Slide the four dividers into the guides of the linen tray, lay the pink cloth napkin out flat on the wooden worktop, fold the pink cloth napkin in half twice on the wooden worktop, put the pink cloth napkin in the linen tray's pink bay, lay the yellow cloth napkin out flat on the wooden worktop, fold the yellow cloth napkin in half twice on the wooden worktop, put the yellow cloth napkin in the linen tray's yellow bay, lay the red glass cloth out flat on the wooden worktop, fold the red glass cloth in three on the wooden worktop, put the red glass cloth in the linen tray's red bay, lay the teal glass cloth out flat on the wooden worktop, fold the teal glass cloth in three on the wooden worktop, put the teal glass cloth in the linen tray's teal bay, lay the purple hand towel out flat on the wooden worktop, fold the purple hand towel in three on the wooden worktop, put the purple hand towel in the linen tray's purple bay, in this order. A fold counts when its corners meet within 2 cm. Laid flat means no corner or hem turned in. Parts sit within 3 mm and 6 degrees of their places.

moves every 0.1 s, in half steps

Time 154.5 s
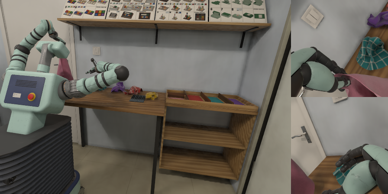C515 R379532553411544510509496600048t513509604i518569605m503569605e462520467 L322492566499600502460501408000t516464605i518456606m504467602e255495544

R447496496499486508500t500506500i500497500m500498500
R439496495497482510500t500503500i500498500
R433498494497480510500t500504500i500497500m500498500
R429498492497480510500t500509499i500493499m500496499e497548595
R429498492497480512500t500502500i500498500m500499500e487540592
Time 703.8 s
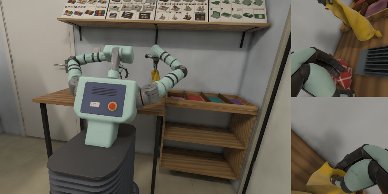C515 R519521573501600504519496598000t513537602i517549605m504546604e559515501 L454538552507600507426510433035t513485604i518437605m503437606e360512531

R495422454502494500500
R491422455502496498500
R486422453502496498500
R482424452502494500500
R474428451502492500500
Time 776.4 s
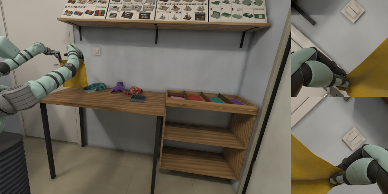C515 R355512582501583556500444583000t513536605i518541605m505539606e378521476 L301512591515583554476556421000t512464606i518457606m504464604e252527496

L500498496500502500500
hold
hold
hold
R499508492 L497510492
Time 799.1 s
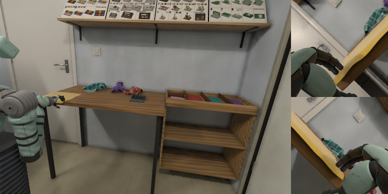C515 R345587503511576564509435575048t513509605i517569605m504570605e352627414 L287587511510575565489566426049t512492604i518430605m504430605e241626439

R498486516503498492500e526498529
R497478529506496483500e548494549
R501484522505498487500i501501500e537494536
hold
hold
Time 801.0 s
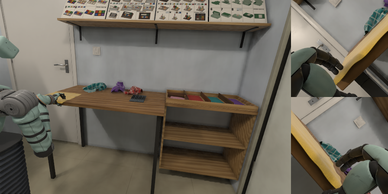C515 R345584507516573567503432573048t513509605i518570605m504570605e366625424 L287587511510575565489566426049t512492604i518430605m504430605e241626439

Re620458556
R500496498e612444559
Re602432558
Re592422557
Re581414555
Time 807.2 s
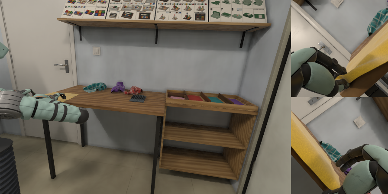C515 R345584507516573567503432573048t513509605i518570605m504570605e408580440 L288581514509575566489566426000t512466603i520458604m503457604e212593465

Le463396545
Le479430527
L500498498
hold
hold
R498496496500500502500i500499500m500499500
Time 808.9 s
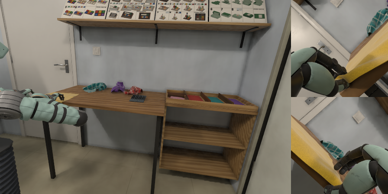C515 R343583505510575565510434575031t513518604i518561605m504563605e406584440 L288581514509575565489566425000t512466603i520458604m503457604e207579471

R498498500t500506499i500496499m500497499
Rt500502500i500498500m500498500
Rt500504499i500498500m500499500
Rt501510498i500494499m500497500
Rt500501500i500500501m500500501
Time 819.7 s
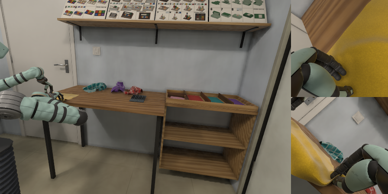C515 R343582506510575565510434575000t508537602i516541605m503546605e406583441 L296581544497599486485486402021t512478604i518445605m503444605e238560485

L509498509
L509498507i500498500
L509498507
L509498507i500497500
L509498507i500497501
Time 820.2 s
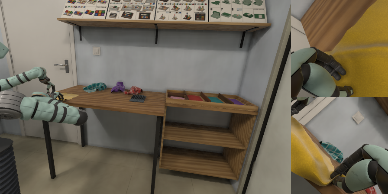C515 R343582506510575565510434575000t508537602i516541605m503546605e406583441 L299581547497599486485486402021t512478604i518444605m503444605e242559485

L507498507
L509498507
L509500507
L505498505
hold
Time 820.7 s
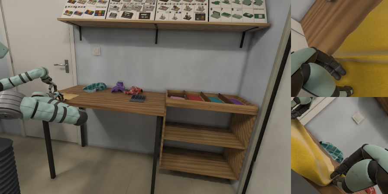C515 R343582506510575565511434575000t508537602i516541605m503546605e406583441 L301581550497599486485486402022t512478604i518444605m503443605e246557486

hold
hold
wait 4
L498500498
L496498502
L495498507
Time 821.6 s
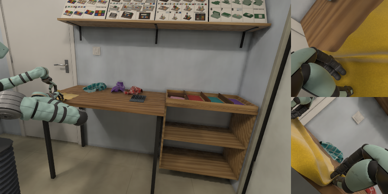C515 R343582506510575565510434575000t508537602i516541605m503546605e406583441 L301581551497599486485486402022t512478604i518444605m503443605e246557486

L495498507i500497500
L495498507
L497498506i500497501
L497498506
L495498507
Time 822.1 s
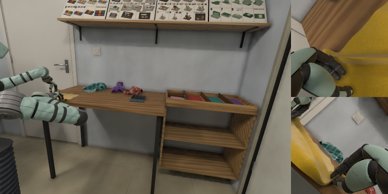C515 R343582506510575565511434575000t508537602i516541605m503546605e406583441 L300581553497599486485486402022t512478604i518443606m503443605e247556486

hold
hold
L498500498
hold
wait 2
L497484494t501501500i500495500m500499500
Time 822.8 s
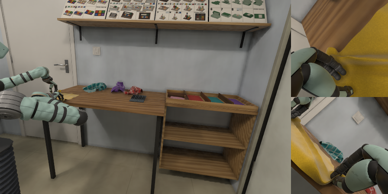C515 R343582506510575565511434575000t508537602i516541605m503546605e406583441 L300581554497599487485486402022t512478604i518444606m503443605e247556486

L497472490502498500500t501503500i500494500m500498500
L494468483508498497500i500497499m500497500
L491472473514500496500t500503500i500500499
L488480463522500497500t500503500i500500499m500497500
L487488455526500497500t500503500i500499500m500497500
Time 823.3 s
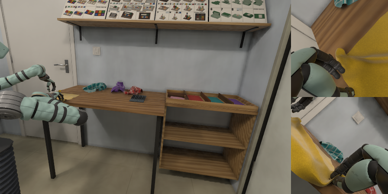C515 R343582506510575565510434575000t508537602i516541605m503546605e406583441 L298574549499600498486498401029t513481604i518439605m503440605e239558486

L486492451528500495500t500503500i500498501
L486492449528500495500t500503500i500497501m500497500
L486494447528500497500
L486498447528500497500t500502500i500498500m500498500
L486500447528500497500t500503500i500498500m500498500
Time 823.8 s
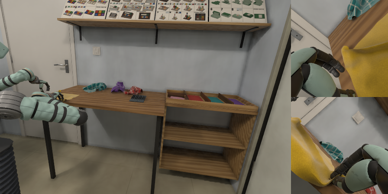C515 R343582506510575565510434575000t508537602i516541605m503546605e406583441 L295573536503597525486526404036t513485604i518436606m503436605e224566482

L486502447528500497500
L488504447528500497500t500503500i500497500m500497500
L490506447528500497500
L492508449528500495500t500503500i500497500m500497500
L490508451528500495500
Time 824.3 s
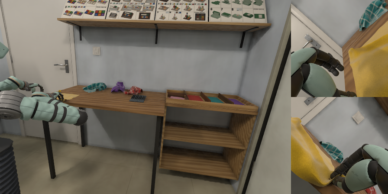C515 R343582506510575565510434575000t508537602i516541605m503546605e406583441 L292574524507587548488549414043t512488604i518433606m503433605e215575476

L491508457524500497500t500503500i500498500m500498500e480522482
L494506464516500498500e486514488
L497502478508500499500
L499500492
hold
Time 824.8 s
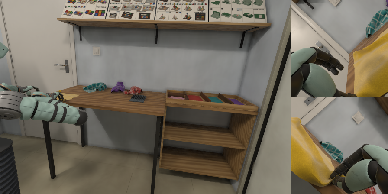C515 R343582506510575565510434575000t508537602i516541605m503546605e406583441 L290576516509578561489562422048t512491604i518431606m503430605e212579473

hold
L501500492502500500500t500499500
L504504485504500500500t500498500i500502500m500502500
L506510483506500501500t501494500i500503500
L508512483506500501500t500497500i500501500
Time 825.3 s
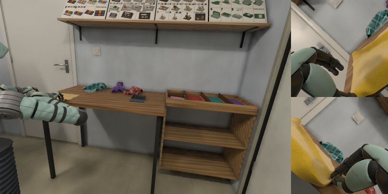C515 R343582506510575565510434575000t508537602i516541605m503546605e406583441 L291578514509577564489564424045t513489604i518432606m503432605e213581473

L508516487504500500500t500496500i500502500m500501500
L507518491t500491499i500506499m500504499
L506518497t500498500i500502500m500501500
L506518501t500502500m500501500
L507512509e500492504
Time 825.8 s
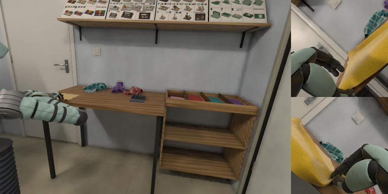C515 R343582506510575565510434575000t508537602i516541605m503546605e406583441 L293583513509576565489565425037t513484604i518435605m503434605e214585471

L506504515
L504500516
L503498512
L501496508
L500496502
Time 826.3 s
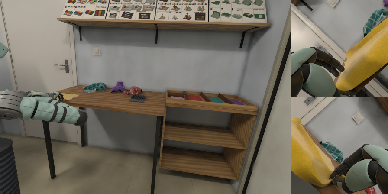C515 R343582506510575565510434575000t508537602i516541605m503546605e406583441 L294584517509576565489565425039t513486604i518435606m503434605e214583473

hold
hold
L500496496t500498500i500502500
Lt501493500i500505499m500502500
L501494494t501487498i500509498m500504499
L501494494t501487497i500509498m500505499
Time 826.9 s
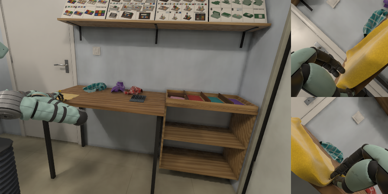C515 R343582506510575565510434575000t508537602i516541605m503546605e406583441 L294584516509576565489565425028t513480604i518442604m503437604e214583472

L499494494502500500500t500494499i500503500m500503500
L500492496i500500501
L500492496m500501500
L499492494t500497500i500501500m500502500
L499494494t500496500i500502500m500503500
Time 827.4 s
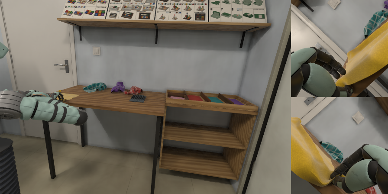C515 R343582506510575565510434575000t508537602i516541605m503546605e406583441 L294583515509575565489566426022t513477603i518444605m503440605e215583472

L500494496i500503500
L500492496t500497500m500502500
L499492494t500497500i500503500m500502500
L499494494m500502500
L499494494t500496499i500503499m500503500
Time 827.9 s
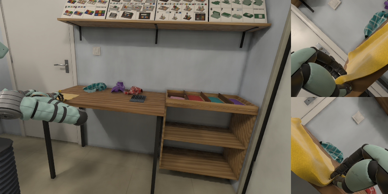C515 R343582506510575565510434575000t508537602i516541605m503546605e406583441 L294582514509575565489566426014t513473604i518448605m503444605e215584472

L499492494t500495499i500504499m500503500
L499492494t500495499i500504499m500503500
L499494494t500495498i500504499m500503499
L499496494t500494498i500504499m500503499
Lt500495498i500504499m500503499
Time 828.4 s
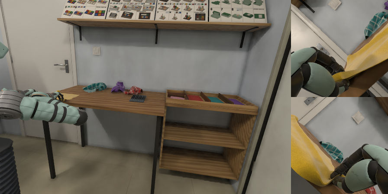C515 R343582506510575565510434575000t508537602i516541605m503546605e406583441 L294581513509575565489566426002t513466601i518453603m503448604e215584472

Lt500495499
Lt501495499i499504499m500502500
Lt501493498i499505499m500503500
Lt501492497i499506498
Lt501491496i500508497m500504499
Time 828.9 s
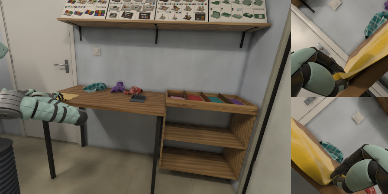C515 R343582506510575565510434575000t508537602i516541605m503546605e406583441 L294581513509575565489566426000t513464602i517454604m503452604e215584472

Lt501489496i500509497
Lm500503499
Lt501488495i499509496m501503499
Lt501487495i499510496m501504499
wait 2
Lt501487494i499511495m500505498
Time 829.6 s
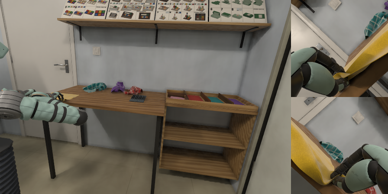C515 R343582506510575565510434575000t508537602i516541605m503546605e406583441 L294581513509575565489566426000t514464602i518454604m504453604e215584472

L498498498
L498500498t501489495i499510496m500504498
L498502498t500496499i500504499m500501500
L500502500t500505501i501498500m500498501
L500502500t499506502i501497501e494492503
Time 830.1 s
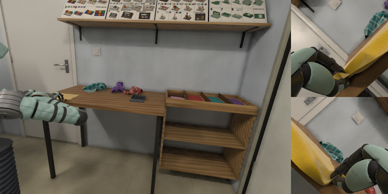C515 R343582506510575565510434575000t508537602i516541605m503546605e406583441 L294582514509575565489566426001t513466603i518453605m504452605e215584472

L500502498t499510502i500495501m500495501
L500500498t499507502i500497501m500498501
L500500498t500506500i500496500m500496500
L500502496t501500500i500499500m499500500
Lt501501500i500498500m500498500
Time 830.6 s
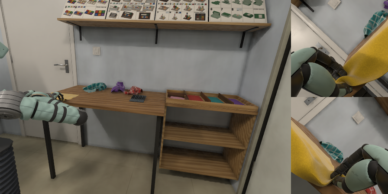C515 R343582506510575565510434575000t508537602i516541605m503546605e406583441 L294583513509575565489566426013t513474605i518448606m503448605e214584472

L502500496t500501500m500498500
L500500498
Li500499500
L500498498
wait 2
Lt500502500i500498500m500499500
L500498496
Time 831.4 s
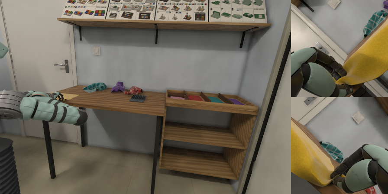C515 R343582506510575565510434575000t508537602i516541605m503546605e406583441 L294584513509575565489566426018t513476605i518446606m504446605e214584472

L500500496t500503500i500497500m500497500
L499502494t500504500i500496500m500496500
L499504492t500503500i500497500
L499504492500500498500t500506500i500494500m500493500
L499502494t500503500i500497500m500497500
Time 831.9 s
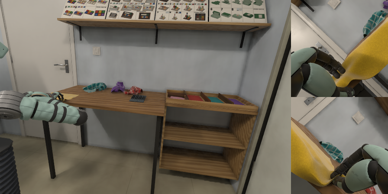C515 R343582506510575565510434575000t508537602i516541605m503546605e406583441 L294585512509575565489566426028t512480605i518440606m503439605e214586471

L499502494t500507500i500493500m500492500
L499500494t500503500i500496500m500496500
L499500494t500506500i500493499m500493499
Li500496499m500498500
Li500499500
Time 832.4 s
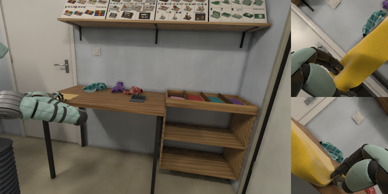C515 R343582506510575565510434575000t508537602i516541605m503546605e406583441 L293586511510575565490566426044t512488605i518431605m503431605e214587470

Lm500501500
Lm500501500
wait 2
L500496500
L500498504
L499498506
L499498506
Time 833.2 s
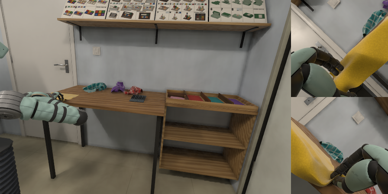C515 R343582506510575565510434575000t508537602i516541605m503546605e406583441 L293586512510575565490566426044t512489605i518432605m503432605e214586470

L499500508
L499500508
L499500506
L499498508
L497498508m500501500
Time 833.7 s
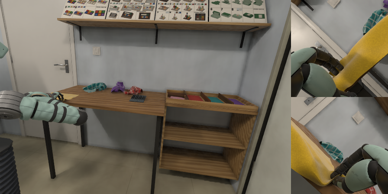C515 R343582506510575565510434575000t508537602i516541605m503546605e406583441 L293586514510575565490566426045t512489605i518432605m503432605e213585471

L497498508
L499498508i500501500
L499498508
L499498506
Lm500502500
